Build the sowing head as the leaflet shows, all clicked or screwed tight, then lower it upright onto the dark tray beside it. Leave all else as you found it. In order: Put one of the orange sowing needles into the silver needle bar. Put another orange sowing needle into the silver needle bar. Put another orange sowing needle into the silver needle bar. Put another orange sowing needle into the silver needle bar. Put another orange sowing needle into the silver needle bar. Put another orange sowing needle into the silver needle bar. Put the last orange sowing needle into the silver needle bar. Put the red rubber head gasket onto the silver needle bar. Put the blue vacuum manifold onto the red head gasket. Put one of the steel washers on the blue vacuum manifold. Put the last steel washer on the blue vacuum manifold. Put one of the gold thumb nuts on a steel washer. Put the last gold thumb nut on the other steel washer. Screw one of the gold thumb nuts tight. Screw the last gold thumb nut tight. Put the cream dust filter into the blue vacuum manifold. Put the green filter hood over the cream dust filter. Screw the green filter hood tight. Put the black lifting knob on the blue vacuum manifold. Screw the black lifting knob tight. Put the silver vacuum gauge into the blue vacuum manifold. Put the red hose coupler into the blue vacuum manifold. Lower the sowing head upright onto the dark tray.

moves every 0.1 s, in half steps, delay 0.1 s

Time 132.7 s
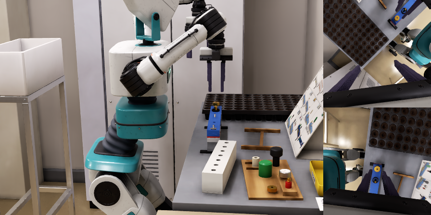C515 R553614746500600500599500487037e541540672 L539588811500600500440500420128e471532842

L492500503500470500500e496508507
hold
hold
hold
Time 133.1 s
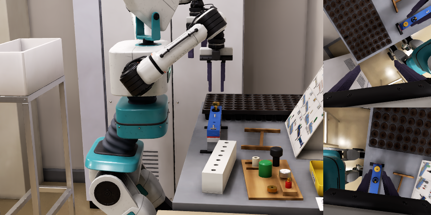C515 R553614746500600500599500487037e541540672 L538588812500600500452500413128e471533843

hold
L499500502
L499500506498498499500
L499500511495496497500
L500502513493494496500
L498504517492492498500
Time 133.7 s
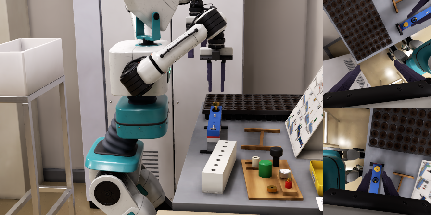C515 R553614746500600500599500487037e541540672 L538588813502600497453498412128e469536845

L499506520490490497500
L501508521489490495500
L500510522487490496500
L502512523484490496500e488550528
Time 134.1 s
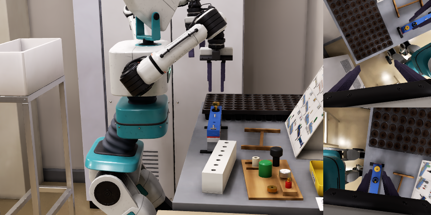C515 R553614746500600500599500487037e541540672 L538589818505599489460492409128e465543849

L503516521484492496500e492556530
L506522519484492496500e496556527
L508526515483492498500e500560527
L510528512481494497500e507562526
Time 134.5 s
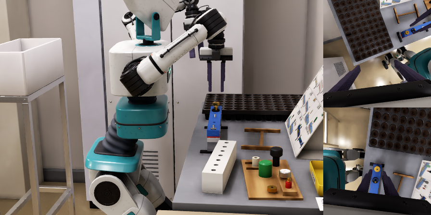C515 R553614746500600500599500487037e541540672 L539593822509597476466480408128e464557855

L513530506483498498500e513562524
L518532500484500501500e524562523
L523532494484502501500e532560521
L526530488486504502500e538560519
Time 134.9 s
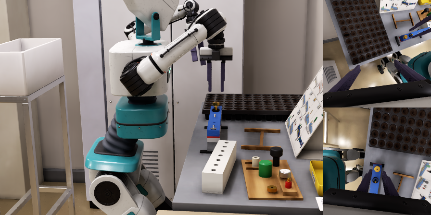C515 R553615746500600500599500487037e541540672 L542600823510592463467468411128e469570860

L526528484489506504500e546554516
L530528479492508503500e550542512
L533524474495510502500e554532509
L533520474498512504500e561526508
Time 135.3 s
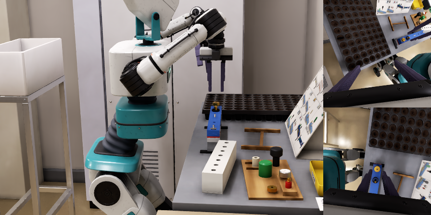C515 R553614746500600500599500487037e541540672 L549607819507589454463460416128e480580863

L531516473503512504500e561516504
L531512473505512503500e560506501
L532508476508512502500e558498496
L530504479513510502500e558492491
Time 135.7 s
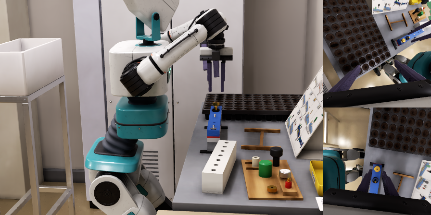C515 R553614746500600500599500487037e541540672 L556610813500590456456461419128e493582863

Re500498500 L529502483515508501500e551482492
L527498487518508500500e544474488
L528490494521508499500e542464487
L525488499521506497500e536462487
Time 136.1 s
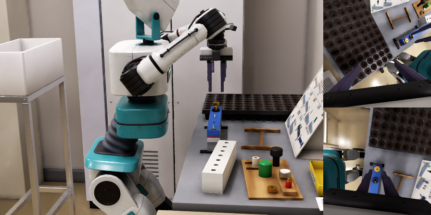C515 R553615746500600500599500487037e541539672 L562610810496595468451470418128e504576860

L521490504519502498500e526466488
L517488506519500498500e522462487
L515486510520500496500e515462487
L514484512520500496500e513462487
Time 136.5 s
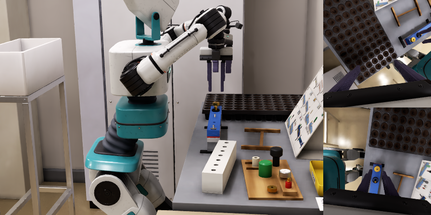C515 R553615746500600500599500487037e541539672 L566607811497598482449483416128e509568858

L512484513517498497500e510470489
L509486513514496498500e507474490
L508486515513498497500e502474492
L505488512510498498500e502478492
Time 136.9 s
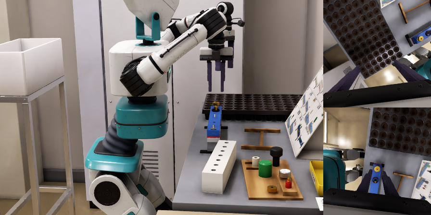C515 R553614746500600500599500487037e541539672 L569604814499600495451495413128e510562855

L503492508507498499500e501484494
L502494505505498498500
hold
hold
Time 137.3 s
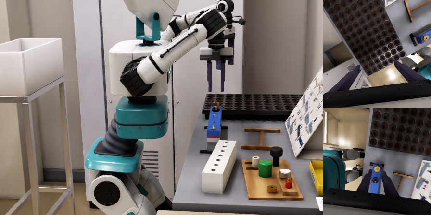C515 R553614746500600500599500487037e541540672 L570602815500600500452500412128e510560855

L502500501
hold
hold
R503502486500504500500
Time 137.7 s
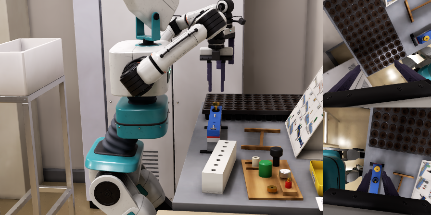C515 R553614746500600500599500487037e541539672 L570602815500600500452500412128e511560855

R504506464500508500500
R508510435500514500500e496490440
R512512408500520500500e490490417
R515514389500524500500e487496402
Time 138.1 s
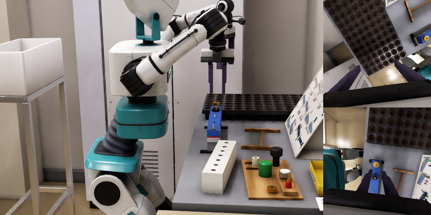C515 R554616736500600500598500479037e540538660 L570602815500600500452500413128e510560855

R517516381500526500500e481504394
R516516378499526502500e474508395
R516518378497526501500e467512401
R515518380497526501500e462516405
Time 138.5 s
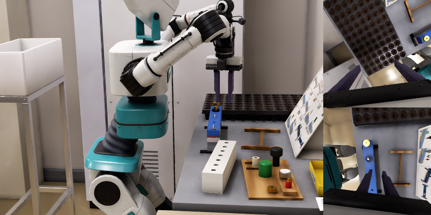C515 R558620710500600501592500460037e534540636 L570602815500600500452500413128e510560855

R518516379497526501500e457522407
R518516379498526499500e452526413
R516518378498526499500e447530418
R516516378497526501500e445532426
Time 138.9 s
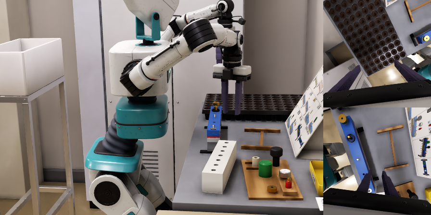C515 R562624683501600501582500442037e523546615 L570602815500600499452500413128e510560855

R516516378497526501500e444534434
R519518377497526501500e445536441
R519518377498528499500
R519516377498528499500
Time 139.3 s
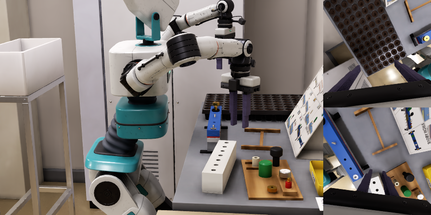C515 R565628656500600501568501427037e510555601 L570602815500600499452500413128e510560855

R519516377497526501500e457550461
R519516377497526501500
R519518377498526499500
R519516377498526499500
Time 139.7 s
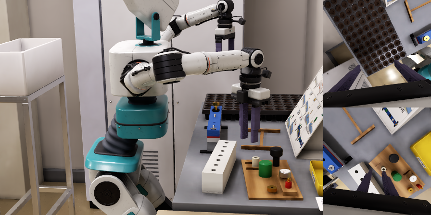C515 R569631629500600501552501415037e501565594 L570602815500600500452500413128e510560855

R519516377497526501500
R519516377497526501500
R519516377498526499500
R518514384496526498500
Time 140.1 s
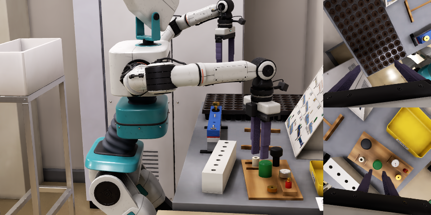C515 R573635603499600501534501406037e498570592 L570602815500600500452500413128e510560855

R516512396496524498500
R513508424498516499500
R512504454498510499500
R508500479
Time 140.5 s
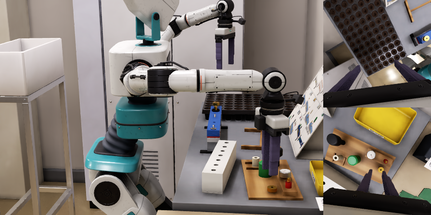C515 R575638583500600501519501402037e501571593 L570602815500600500452500413128e510560855

R504500493
hold
hold
hold
hold
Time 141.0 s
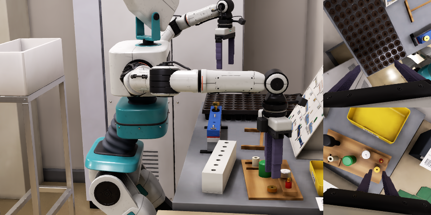C515 R576638581500600500518500402037e501571593 L570602815500600500452500413128e511560855

hold
R500512500
R502528501
R500546500
R499554502
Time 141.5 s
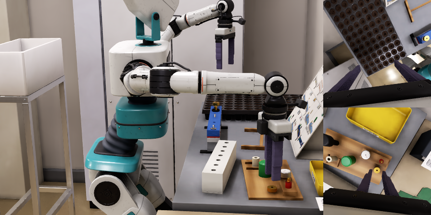C515 R576642582500600500518500402037e502572592 L570602815500600500452500413128e511560855

R499544502
R500528500
R500512500
hold
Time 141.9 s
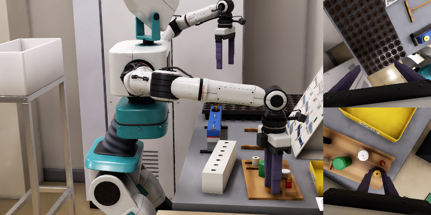C515 R576651582500600500518500402037e502574592 L570602815500600500452500413128e511560855

R500500500
R500500500500500500463
hold
hold
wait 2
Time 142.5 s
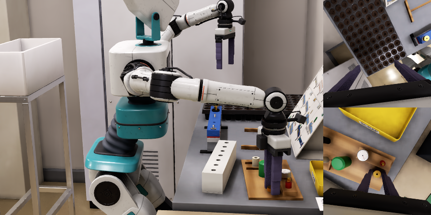C515 R576651582500600500518500402026e502574592 L570602815500600500452500413128e511560855

hold
hold
hold
R500484500 L496504487502490501460
R502464501500498500500 L490510466502476501460
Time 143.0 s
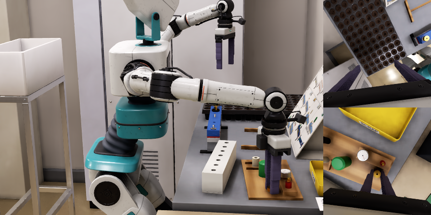C515 R576649582500600500518500402025e502574592 L569602814500600500454500411128e511559854

R498436508500490500500 L484518438500454500460
R492420521499476502500 L478524413500434500500e518472482
R482430545499446502500 L472528394500420500460e526458470
R476454566499418502500 L470532382498412499460e531450460
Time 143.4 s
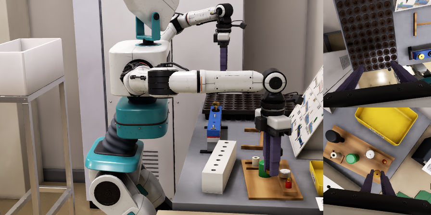C515 R574635587500600499539499408025e499571592 L565607797500600502499502400084e515553850

R470474579500402500500 L469534379498408499460
R469486585502396501500 L469532379498408499475
R468490587503394504500 L469532379497408501500
R467490589503392504500 L470532380496410500500e538436411
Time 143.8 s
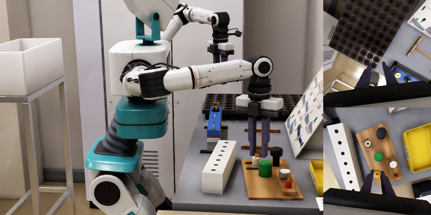C515 R567630605500600499592499462025e494572590 L558614770499600502564502423038e525540836

R467490589502392501500 L471530387496416498500
R467490589502394501500 L474526400498424499500
R467490589501392503500e507486504 L483518427498444499500
R469490589501392503500e514480507 L491510455497466501500
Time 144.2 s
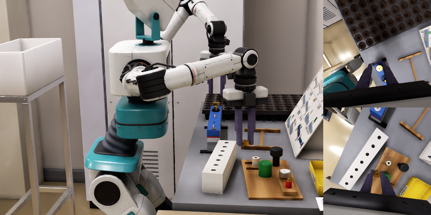C515 R560628624500600499591500542025e494571590 L553620749500600502595501468038e531529816

R469488589502394501500e516482508 L496504478496484500500
R467488589504394502500
R468488587501392503500
R468490587501392503500
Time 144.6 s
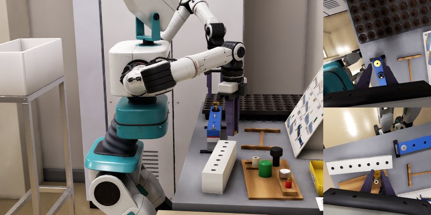C515 R553625643500600499531501595025e499567593 L552621746500600500597501474038e531528814

R468488587502394501500e537470521
R468488587502396501500
R470488583502398501500
R472490578501404503500
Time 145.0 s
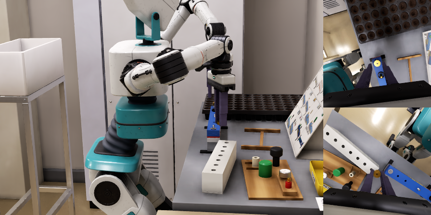C515 R546622662501600499453501588025e508561598 L552621747500600500597500474038e531528814

R479492559502428501500e536478527
R486496538502456501500e519484516
R494498517502480501500
R500500504502494501500
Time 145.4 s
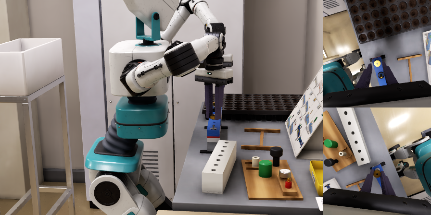C515 R543621671500600499423501564025e514557602 L552621747500600500597500474038e531528814

hold
hold
hold
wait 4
R500512500 L500518500
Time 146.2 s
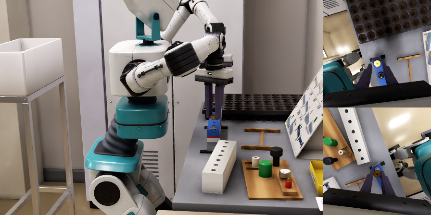C515 R543621671500600500423500564025e514558602 L552621747500600500597500474038e531528814

R500524500 L499536502
R500528500 L500540500
R498526499 L500532500
R500522500 L500518500
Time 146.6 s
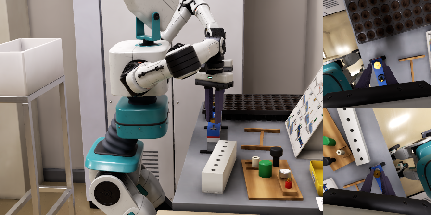C515 R543626671500600500423500564025e515560602 L552628747499600500597501474038e534530812

R500518500
R500510500
hold
L500500500500500500462
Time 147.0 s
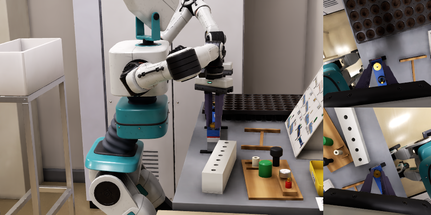C515 R543629671500600500423500564025e515561601 L552629747500600500597500474038e534530812

hold
hold
hold
hold
hold
